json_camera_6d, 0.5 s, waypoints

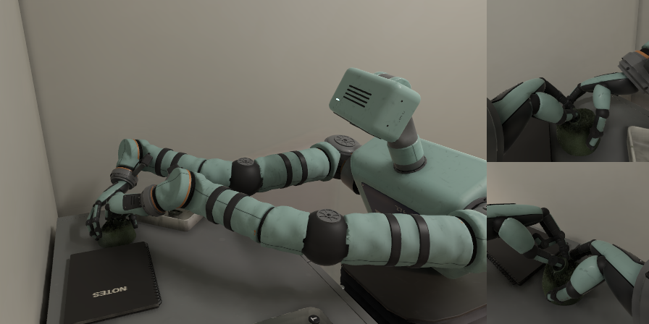R -284 150 868, 37 89 -27, -83 19 -53, 67, tips 13 0 105, 18 78 106, 4 82 105. L -282 123 853, -45 52 72, 88 14 45, 0, tips 13 -34 104, 14 -46 105, 5 -38 52. Camera 460, 0 -94 -34
{"right": {"position": [-0.284, 0.150, 0.868], "rotation": [0.420, -0.415, -0.807, -0.829, 0.187, -0.527], "gripper": 0.067, "thumb": [0.013, 0.000, 0.105], "index": [0.018, 0.078, 0.106], "middle": [0.004, 0.082, 0.105]}, "left": {"position": [-0.282, 0.123, 0.853], "rotation": [-0.139, -0.840, 0.524, 0.880, 0.137, 0.454], "gripper": 0.000, "thumb": [0.013, -0.034, 0.104], "index": [0.014, -0.046, 0.105], "middle": [0.005, -0.038, 0.052]}}

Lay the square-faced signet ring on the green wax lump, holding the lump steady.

{"right": {"position": [-0.285, 0.151, 0.869], "rotation": [0.414, -0.413, -0.811, -0.831, 0.193, -0.522], "gripper": 0.052, "thumb": [0.014, 0.015, 0.105], "index": [0.016, 0.070, 0.107], "middle": [0.004, 0.075, 0.106]}, "left": {"position": [-0.282, 0.123, 0.853], "rotation": [-0.139, -0.840, 0.524, 0.881, 0.137, 0.454], "gripper": 0.002, "thumb": [0.013, -0.029, 0.105], "index": [0.014, -0.050, 0.105], "middle": [0.005, -0.038, 0.052]}}
